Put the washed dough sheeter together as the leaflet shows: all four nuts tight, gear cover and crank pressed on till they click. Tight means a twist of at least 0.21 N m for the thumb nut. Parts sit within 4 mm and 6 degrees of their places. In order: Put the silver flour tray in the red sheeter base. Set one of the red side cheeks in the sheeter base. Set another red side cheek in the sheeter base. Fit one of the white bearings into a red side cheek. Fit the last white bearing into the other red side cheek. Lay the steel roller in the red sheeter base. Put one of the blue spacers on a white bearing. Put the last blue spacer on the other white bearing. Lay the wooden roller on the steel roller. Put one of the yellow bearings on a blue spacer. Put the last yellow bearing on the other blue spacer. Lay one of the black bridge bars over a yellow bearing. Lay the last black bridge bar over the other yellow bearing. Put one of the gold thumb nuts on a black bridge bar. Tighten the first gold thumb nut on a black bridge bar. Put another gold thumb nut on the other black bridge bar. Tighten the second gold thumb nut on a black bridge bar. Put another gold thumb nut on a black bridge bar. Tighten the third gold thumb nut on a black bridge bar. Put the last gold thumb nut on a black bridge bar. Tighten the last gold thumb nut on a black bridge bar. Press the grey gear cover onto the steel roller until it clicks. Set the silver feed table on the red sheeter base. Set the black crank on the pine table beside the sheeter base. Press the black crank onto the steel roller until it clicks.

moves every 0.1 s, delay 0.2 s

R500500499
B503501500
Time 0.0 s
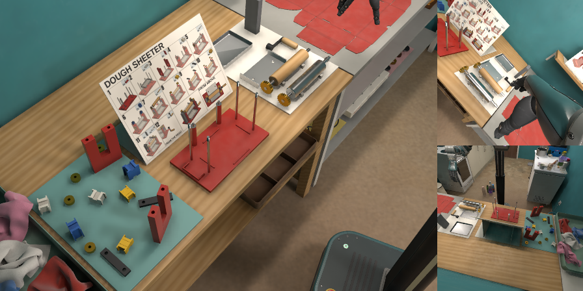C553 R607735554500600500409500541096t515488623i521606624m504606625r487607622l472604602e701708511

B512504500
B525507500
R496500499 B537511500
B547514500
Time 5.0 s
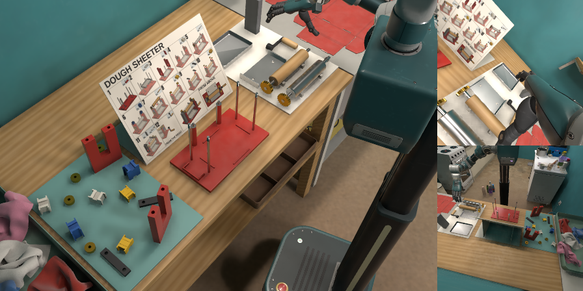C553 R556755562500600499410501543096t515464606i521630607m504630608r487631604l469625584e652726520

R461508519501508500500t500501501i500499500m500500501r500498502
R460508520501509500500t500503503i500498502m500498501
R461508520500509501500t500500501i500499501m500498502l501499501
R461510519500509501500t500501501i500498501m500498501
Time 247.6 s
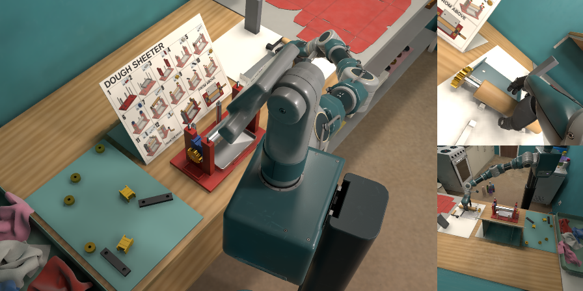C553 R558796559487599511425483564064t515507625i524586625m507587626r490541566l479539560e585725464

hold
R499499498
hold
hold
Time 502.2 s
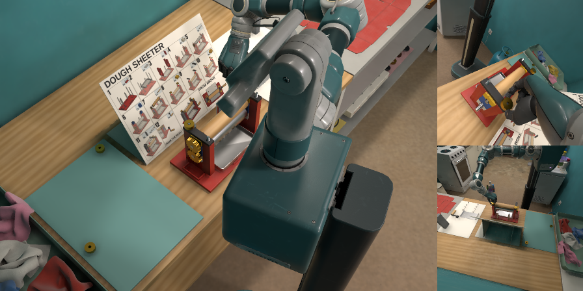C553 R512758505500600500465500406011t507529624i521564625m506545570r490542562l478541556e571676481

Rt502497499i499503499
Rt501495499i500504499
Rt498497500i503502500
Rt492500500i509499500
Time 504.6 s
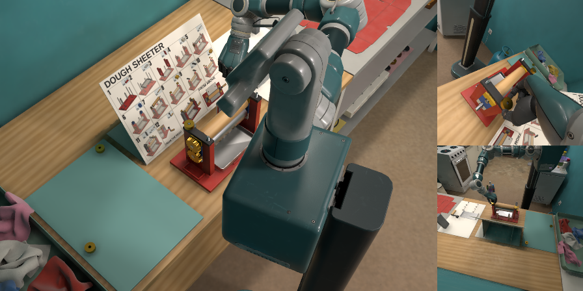C553 R512758505500600500465501406016t514525625i515567625m506545570r490542562l478541556e571675481

Rt485507500i514493500
Rt489509499i510492499
Rt497509499i503492499
Rt504510499i496491498
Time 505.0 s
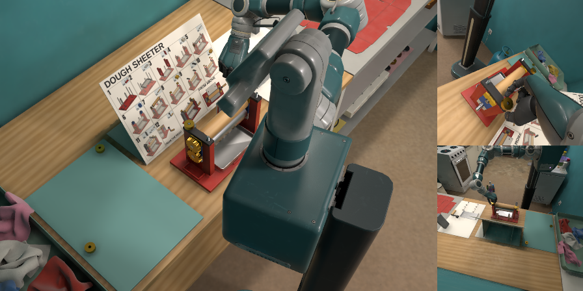C553 R512758505500600500465501406015t503526625i528566625m506545570r490542562l478541556e571675481

Rt508510499i493490497
Rt508505500i494492498
Rt509504500i495493498
Rt509504500i495493498
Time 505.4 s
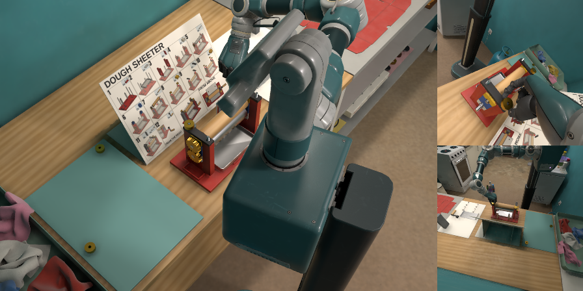C553 R512758505500600500465500406002t500535624i530559624m506545570r490542562l478541556e571676481

Rt510505499i494493497
Rt510505498i493494496
Rt511506498i493493497
Rt511507498i494492497
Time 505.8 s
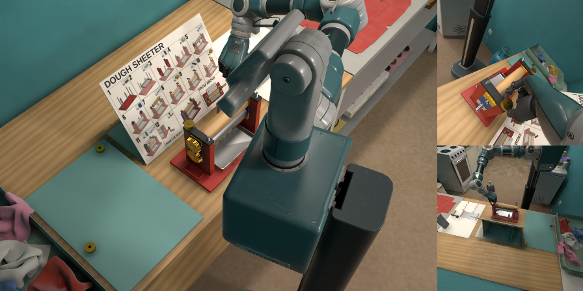C553 R512758505500600500465500406006t503532624i527561625m506545570r490542562l478541556e571676481

Rt510508498i495491497
Ri496491497
Rt504499500i497501500
Rt502497500i499504500
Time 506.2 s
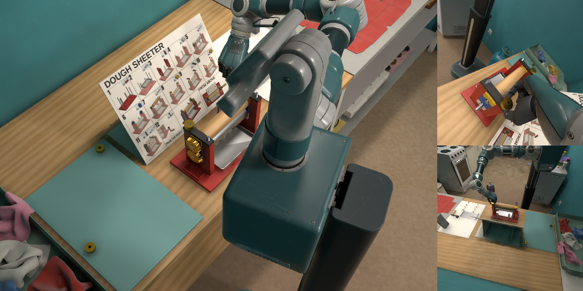C553 R512758505500600500465500406012t511527625i518564625m506545570r490542562l478541556e571676481

Rt501496500i500504500
Rt496497499i504503499
Rt490501500i510499500
Rt485505500i514495500
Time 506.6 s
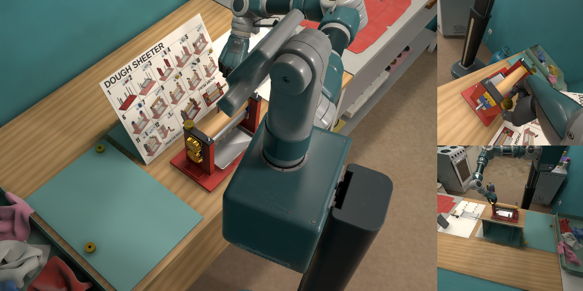C553 R512758505500600500465501406017t515524625i516568624m506545570r490542562l478541556e571676481

Rt486508500i512492500
Rt494509499i506492499
Rt502510499i498491498
Rt508510499i494490498
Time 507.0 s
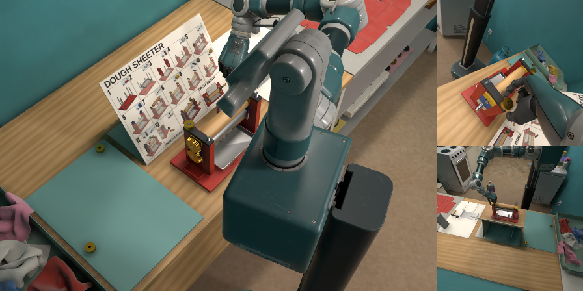C553 R512758505500600500465501406013t499527625i530564624m506545570r490542562l478541556e571676481

Rt509506500
Ri495493498
Rt509505500i495493498
Rt509505499i494494497
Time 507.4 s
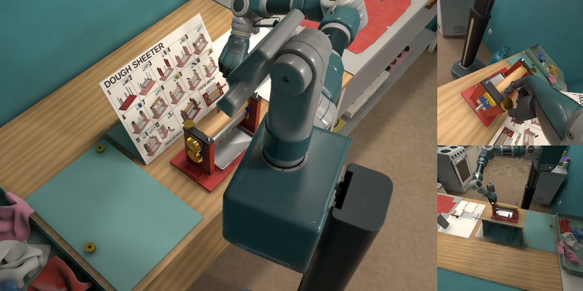C553 R512758505500600500465500406003t500534624i530559624m506545570r490542562l478541556e571675481

Rt510505499i493494497
Rt512505498i493494496
Rt512506498i493493497
Rt511508498i494492497
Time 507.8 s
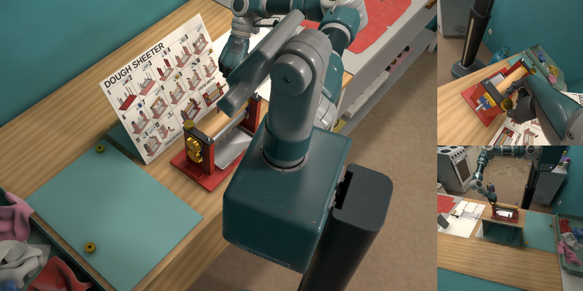C553 R512758505500600500465500406007t503531624i526562625m506545570r490542562l478541556e571676481

Rt510509497i496491497
Rt505500500i497500500
Rt503498500i499502500
Rt501496500i499504500
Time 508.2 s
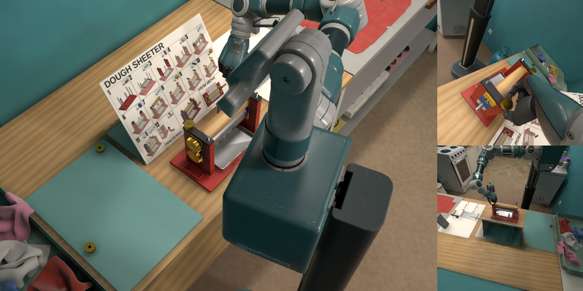C553 R512758505500600500465500406013t512526625i517565624m506545570r490542562l478541556e571676481

Rt499497499i502503499
Rt492500500i507501500
Rt487504500i513497500
Rt485508500i514493500
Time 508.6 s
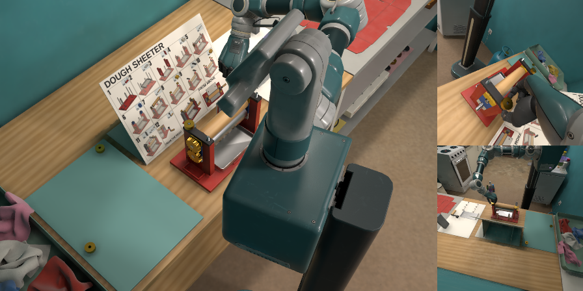C553 R512758505500600500465501406019t514523624i516568624m506545570r490542562l478541556e571675481

Rt491509500i509492500
Rt499509499i501492499
Rt506510499i495490498
Rt508510499i493490497
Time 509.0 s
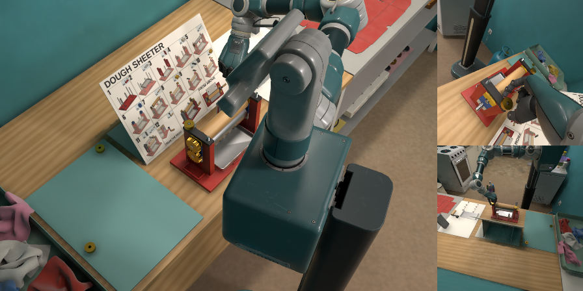C553 R512758505500600500465501406010t498529624i532562624m506545570r490542562l478541556e571675481

Rt508505500i494492498
Rt509505500i495493498
Rt510505499i495493497
Rt511505499i494493497
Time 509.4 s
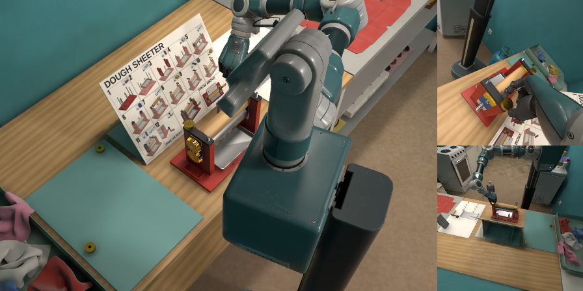C553 R512758505500600500465500406004t500534624i529559624m506545570r490542562l478541556e571675481

Rt511506498i493494496
Rt512507498i493493497
Rt511508498i493492497
Rt511509498i495491497
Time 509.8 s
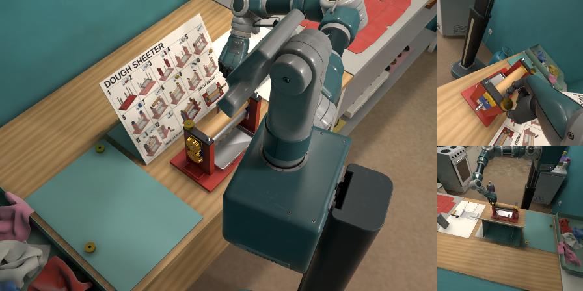C553 R512758505500600500465500406008t504530624i526562625m506545570r490542562l478541556e571676481

Ri497490497
Rt504499499i498501499
Rt502496499i499504499
Rt500496500i500504500
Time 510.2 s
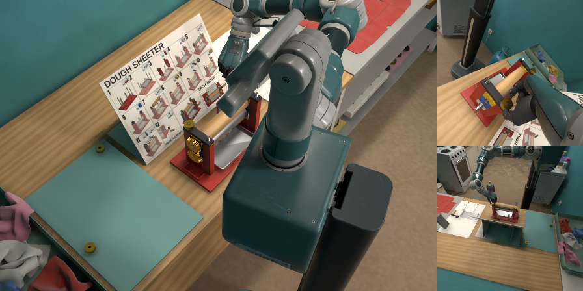C553 R511758505500600500465500406013t513527625i516565624m506545570r490542562l478541556e571676481

Rt496498500i505502500
Rt489502500i511498500
Rt485507500i514494500
Rt487508500i512493500
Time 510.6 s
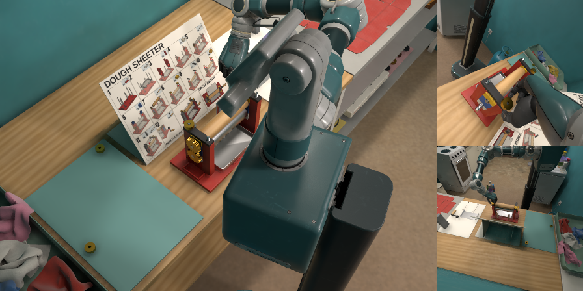C553 R512758505500600500465501406019t514523624i516569624m506545570r490542562l478541556e571675481

Rt495509500i504492500
Rt503510500i497491499
Rt508510499i493489497
Rt509506500i494491498
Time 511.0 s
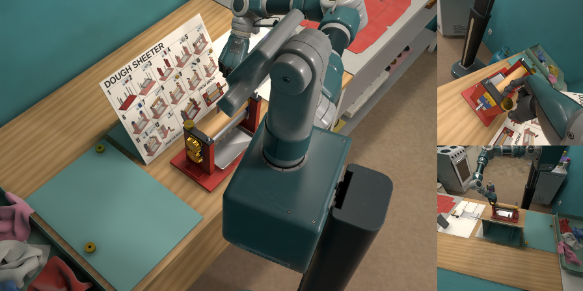C553 R512758505500600500465501406008t497530624i532561624m506545570r490542562l478541556e571676481

Rt509505499i495492497
Rt510505499i495493497
Rt510505499i493493497
Rt511505499i493493497
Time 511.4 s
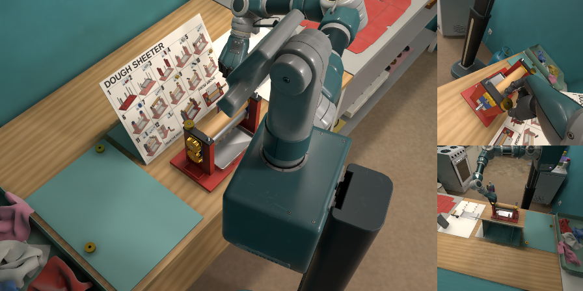C553 R512758505500600500465500406004t500534624i529560625m506545570r490542562l478541556e571676481

Rt511505498i493492496
Rt511507498i494492497
Rt511508498i495491497
Ri496491497
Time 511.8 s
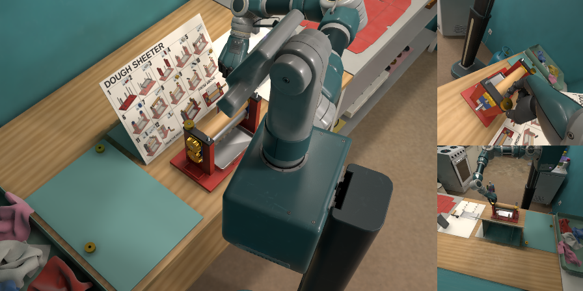C553 R512758505500600500465500406010t506530624i523564625m506545570r490542562l478541556e571676481

Rt505499500i497500500
Rt503496500i498503500
Rt502495499i499504499
Rt499497499i503502499
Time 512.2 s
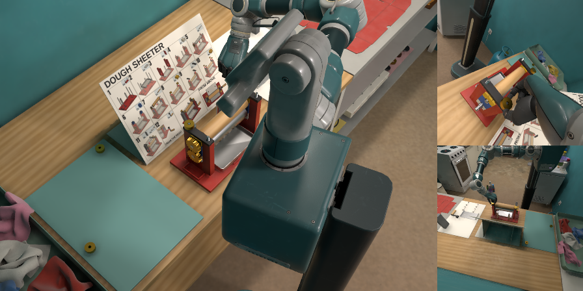C553 R511758505500600500465500406012t512528624i516565625m506545570r490542562l478541556e571676481

Rt492500500i509500500
R500500498t486504500i514495500
Rt485508500i513492500
Rt492508500i507492500
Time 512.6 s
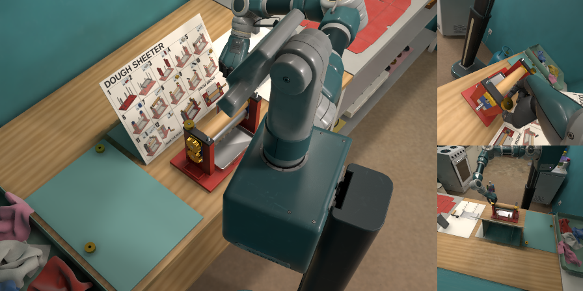C553 R512758505500600500465501406019t513523624i517569624m506545570r490542562l478541556e571675481

Rt501509500i500492499
Rt507510500i495490498
Rt508510499i493490497
Rt509506500i494492498
